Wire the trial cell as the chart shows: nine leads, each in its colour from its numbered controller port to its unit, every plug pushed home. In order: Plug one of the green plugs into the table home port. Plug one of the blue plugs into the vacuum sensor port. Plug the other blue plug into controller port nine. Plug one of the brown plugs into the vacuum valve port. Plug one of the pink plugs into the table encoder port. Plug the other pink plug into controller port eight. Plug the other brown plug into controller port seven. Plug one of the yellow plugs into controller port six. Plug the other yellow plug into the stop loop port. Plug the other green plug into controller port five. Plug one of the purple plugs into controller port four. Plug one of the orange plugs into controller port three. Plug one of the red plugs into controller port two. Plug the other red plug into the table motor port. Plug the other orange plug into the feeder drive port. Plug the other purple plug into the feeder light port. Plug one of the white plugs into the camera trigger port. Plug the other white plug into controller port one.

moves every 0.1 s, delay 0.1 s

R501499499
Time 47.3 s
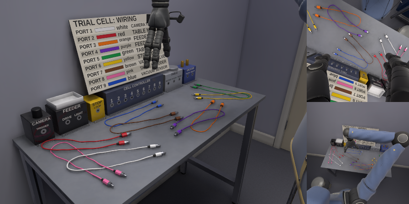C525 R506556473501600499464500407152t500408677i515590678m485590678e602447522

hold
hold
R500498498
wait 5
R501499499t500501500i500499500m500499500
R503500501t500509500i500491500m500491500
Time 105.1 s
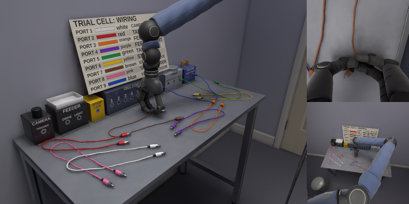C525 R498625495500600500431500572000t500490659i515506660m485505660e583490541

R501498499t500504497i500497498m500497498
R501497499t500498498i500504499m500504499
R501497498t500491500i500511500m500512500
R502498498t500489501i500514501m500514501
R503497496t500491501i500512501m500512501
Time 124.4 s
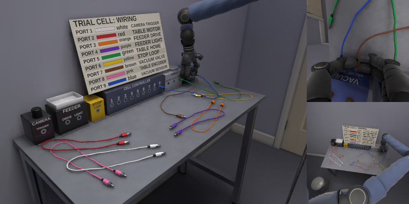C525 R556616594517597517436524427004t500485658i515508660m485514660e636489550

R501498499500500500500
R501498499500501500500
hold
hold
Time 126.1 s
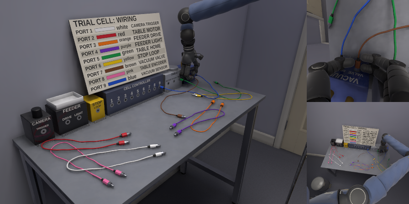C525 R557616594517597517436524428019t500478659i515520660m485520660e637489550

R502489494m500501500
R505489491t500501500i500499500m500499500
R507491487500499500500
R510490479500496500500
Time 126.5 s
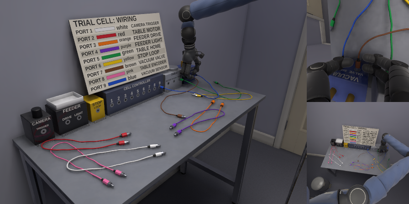C525 R558613591517597517435524428021t500478658i515521660m485522660e641487549

R510487469499492500500
R500487462499487500500
R488490459499482500500
R476494457498477500500
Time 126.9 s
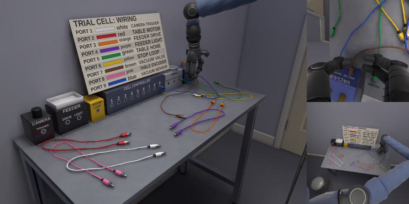C525 R559608578514597520447524418020t500478659i515520660m485521660e648486549

R467497456497474501500
R465499456497473501500e485499502
R468499454497472500500
R469498450497471500500
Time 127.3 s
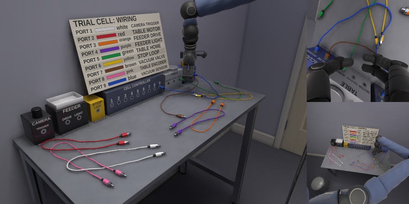C525 R546607559505598520483521404020t500478659i515520660m485521660e641486550

R473499448497472500500
R475499445497472500500
R477498444497472500500
R477498443497472500500e478502500
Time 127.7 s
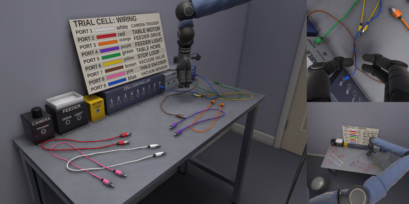C525 R533607535497598517526517405020t500478659i515520660m485521660e632488550

R477499443497472500500
R476498442497472499500
R478499443498472499500
R477499443498472499500e464505496
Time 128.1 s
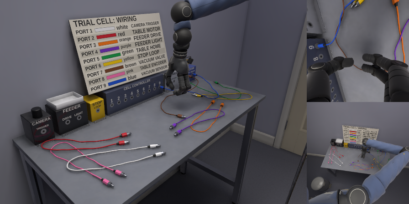C525 R523607510492599512564514425020t500478659i515520660m485521660e618490549

R477499444498472498500e460503495
R476498443498472498500
R477498443498472498500
R477498442498471498500
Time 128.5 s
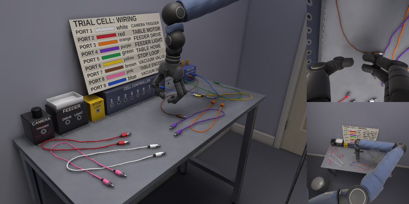C525 R513607485491599505590511459020t500478659i515520660m485521660e597493545

R477499443499472498500e452505486
R477499443499472498500e449504482
R476498442499472498500e447504478
R476498442500472498500e446504475
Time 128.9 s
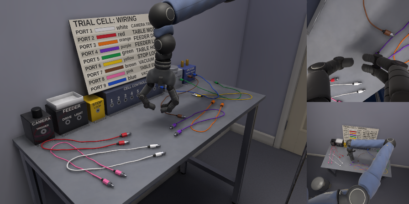C525 R503607460493600500600507501020t500478659i515520660m485521660e573494537

R477498442500472498500e447505472
R477499444500472498500e448502469
R477499445500473499500e446489465
R477498443500473499500e445483461
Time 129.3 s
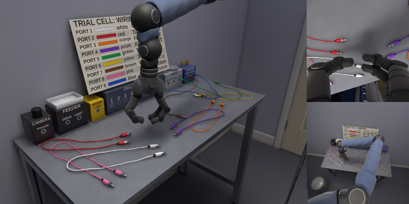C525 R492608436496600498590504543020t500478659i515520660m485521660e548493522

R477498443501472498500e448491458
R478499443501473498500e452500455
R478501445501476499500e456499454
R480505449501480500500e458486453
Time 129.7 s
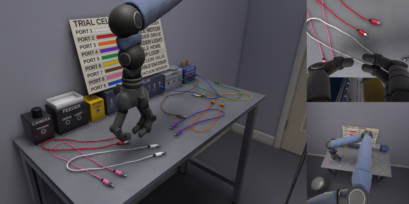C525 R482608411500600499565501576020t500478659i515520660m485521660e525490501

R483507457501484500500e465486457
R488507468500490500500e479499471
R493508480499495500500e490508484
R496505489499498501500e496506493
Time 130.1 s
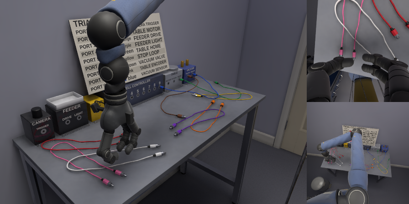C525 R475611394501600500548499588020t500478659i515520660m485521660e513487486

R499503495
R500500498
R500500498500500500500
hold
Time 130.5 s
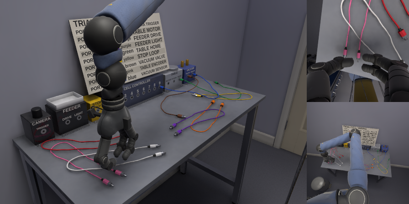C525 R475613392500600500547500588020t500478659i515520660m485521660e513488485

R501499499
R501499500t500502500i500498500m500498500
R500506501497501502500t500502499i500498499m500498499
R499514502494503504500t500501500i500499500m500498500
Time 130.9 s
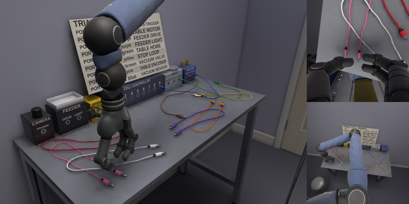C525 R474613392500600499547501588018t500479659i515519660m485520660e514489487

R499519503494503504500t500502499i500498499m500498499
R499519502496501503500t500500501i500499500m500499500
R500516500498500502500i500500501
R500511499i500501500
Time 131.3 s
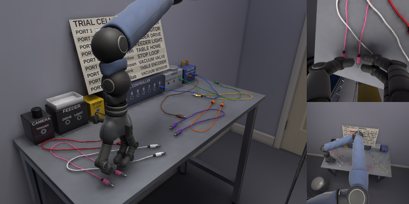C525 R474622394496600492549509586016t500480658i515518660m485518660e519497492

R501508499
R501505499
R501502499
hold
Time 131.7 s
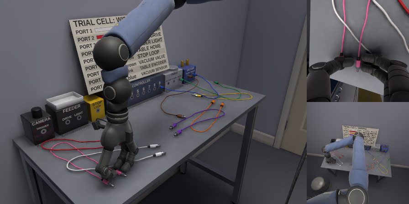C525 R474625394495600491549510586016t500480659i515519660m485518660e519499492

Rt500500499
hold
hold
hold
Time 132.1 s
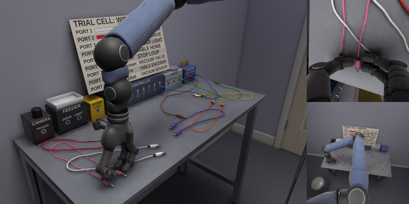C525 R474625394495599491549510586016t500480658i515519660m485518660e519499492

hold
R500499499500501500500t500505500i500495500m500496500
R499498500
Rm500496500
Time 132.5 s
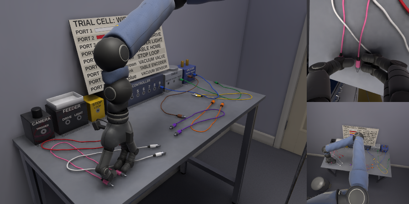C525 R473625394495599491550510586012t500482658i515517660m485517660e519499492

Rt500503500i500495500m500495500
Rt500503500i500495500
Rt500500501i500495500m500499500
Rt500498500i500495500m500501500
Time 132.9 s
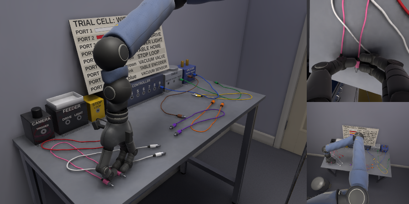C525 R473625394495599491550510586004t500486659i515511660m485513660e519499492

Rt500500499i500499500m500499500
Rt500504498i500498498m500497499
hold
R501498499
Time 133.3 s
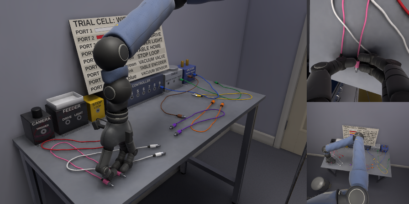C525 R473625394495599491550510586003t500485658i515510660m485512660e519499492

R501496499m500497499
R502492499t500504498i500497498m500496498
R504488499
R509479500501500499500
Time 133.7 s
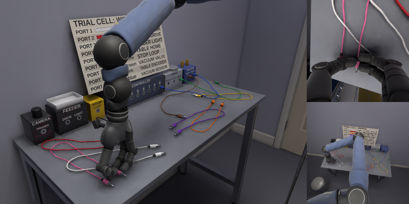C525 R474623394495599491550510586003t500486658i515510660m485512660e519497493

R515471502502500499500t500505497i500496498m500495498
R526466504503500498500
R537465506503500498500t500506497i500495498e506475511
R544468508503500498500t500507496m500494497e509476514
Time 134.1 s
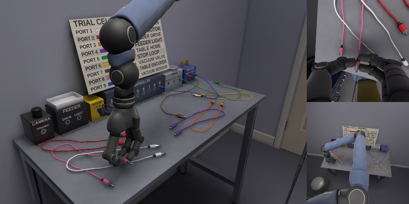C525 R483611396496600494550507586003t500486658i515510660m485512660e521487497

R548469510503500497500e511479515
R547469512503499497500t500508496i500494497m500493497e512479515
R545468515503500497500
R542466518503503497500t500509495i500494496m500492496
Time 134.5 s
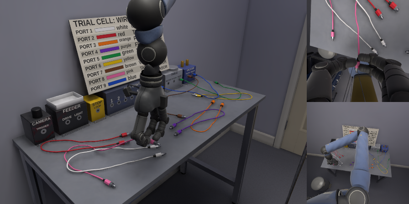C525 R503597402498600498550503587002t500486659i515509660m485512660e527478504

R539462521502507498500
R535462524501518498500t500510494i500493496m500491495e529472526
R532462529500530498500e537472530
R528464534500539499500e546475536
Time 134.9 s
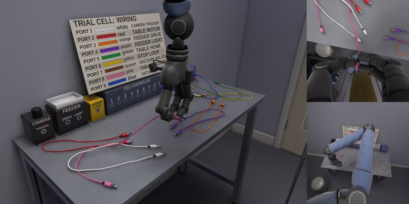C525 R519581412499600500567501575002t500486659i515509660m485512660e539465515

R525468540500546499500t500511493i500492495m500489495e554479538
R522475546500549499500e562485540
R519481551500550499500t500512493i500491495
R515490553500549499500t500513492m500488494
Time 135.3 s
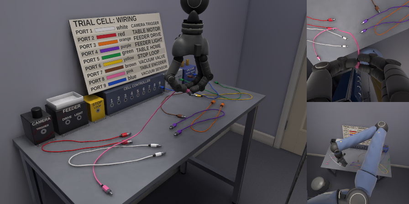C525 R529569431499600500599501515002t500486659i515509660m485512660e565458532

R511496555501548499500
R507501556501548499500t500514491i500490494m500487493e565508526
R503506555501549500500e561510521
R499510554501549500500t500515491i500489494m500486493e554513516
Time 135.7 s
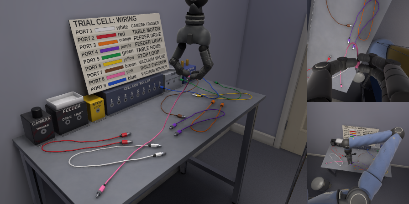C525 R533568456500600500582500443001t500487659i515508660m485512661e594462544

R496514553501548500500e546515512
R493517552501548500500t500516490i500488493m500485492e539515509
R490520551501548501500e532514506
R489522550501548501500t500517489i500487492m500484491e526516504
